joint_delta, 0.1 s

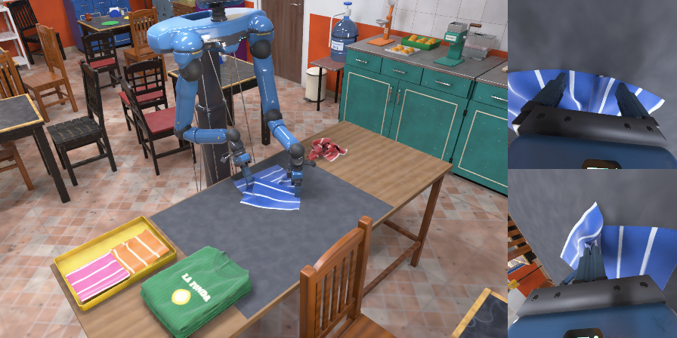R joints -19 -23 128 -12 -76 -67, 393 -155 893, 52 -4 -85, -85 6 -52, 3. L joints -22 23 70 0 -92 -104, 535 29 815, 0 0 -100, 81 -59 0, 92. Torso joints 721. Base. Camera 1600 -1104 1981, -64 52 -56, 65 76 -3

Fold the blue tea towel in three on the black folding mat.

R500499501500501500499 L500498518500486500500 B500500500
